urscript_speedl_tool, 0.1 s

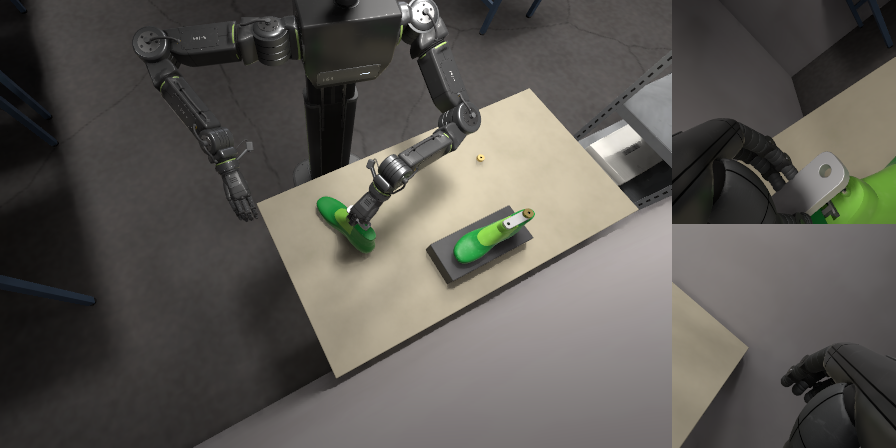R -223 868 393, 15 94 -31, 39 -34 -85, 73, tips 12 -4 105, 17 81 106, 3 82 105, -11 82 102, -23 82 89. L 98 919 385, 0 100 -3, 75 1 66, 25, tips 12 -20 104, 20 -57 105, 5 -57 105, -9 -36 47, -18 -35 43. Base. Camera 1099, 3 93 37, 100 -3 0

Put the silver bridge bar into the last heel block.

speedl(in_tool([0.000, 0.000, 0.000, 0.00, 0.00, 0.00]), a=5) # right
rq_move(25) # right
set_thumb([0.000, 0.000, 0.000]) # right
set_index([0.000, 0.000, 0.000]) # right
set_middle([0.000, 0.000, 0.000]) # right
set_ring([0.000, 0.000, 0.000]) # right
set_little([0.000, 0.000, 0.000]) # right
speedl(in_tool([0.000, 0.000, 0.000, 0.00, 0.00, 0.00]), a=5) # left
rq_move(223) # left
set_thumb([0.000, 0.000, 0.000]) # left
set_index([0.000, 0.000, 0.000]) # left
set_middle([0.000, 0.000, 0.000]) # left
set_ring([0.000, 0.000, 0.000]) # left
set_little([0.000, 0.000, 0.000]) # left
set_base([0.000, 0.000, 0.00])
